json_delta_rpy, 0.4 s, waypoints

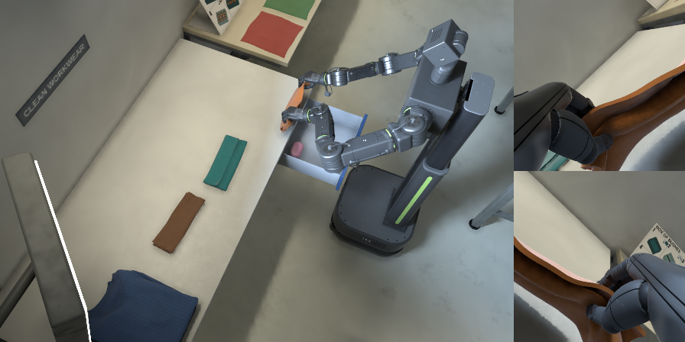R 576 -79 893, 36 0 -93, 93 0 36, 5, tips 14 34 103, 18 53 106, 3 52 105, -11 47 102, -23 48 91. L 575 119 891, 36 0 -93, -93 -1 -36, 5, tips 13 -34 102, 17 -52 105, 4 -51 105, -11 -47 102, -24 -47 92. Base. Camera 262 1352 2641, 17 -46 -87, -92 -39 3

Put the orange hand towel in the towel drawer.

{"right": {"position": {"x": -76.6, "y": 16.8, "z": -6.6}, "rotation": {"roll": 0.0, "pitch": 2.6, "yaw": 0.0}, "grip": 0.00, "thumb": {"thumb_x": 1.0, "thumb_y": 14.9, "thumb_z": -7.0}, "index": {"index_x": -0.8, "index_y": -12.5, "index_z": -4.7}, "middle": {"middle_x": 0.4, "middle_y": -5.3, "middle_z": -2.7}, "ring": {"ring_x": 0.3, "ring_y": -0.4, "ring_z": 0.1}, "little": {"little_x": 0.0, "little_y": 0.4, "little_z": 0.0}}, "left": {"position": {"x": -75.9, "y": 17.7, "z": -5.3}, "rotation": {"roll": 0.0, "pitch": 2.6, "yaw": 0.0}, "grip": 0.00, "thumb": {"thumb_x": 0.8, "thumb_y": -12.3, "thumb_z": -4.9}, "index": {"index_x": -0.6, "index_y": 11.2, "index_z": -4.2}, "middle": {"middle_x": -0.3, "middle_y": 4.2, "middle_z": -2.5}, "ring": {"ring_x": 0.7, "ring_y": -0.1, "ring_z": -0.1}, "little": {"little_x": 0.0, "little_y": 0.1, "little_z": 0.0}}, "base": {"forward": 0.2, "left": -0.8, "turn_left": 0.0}}
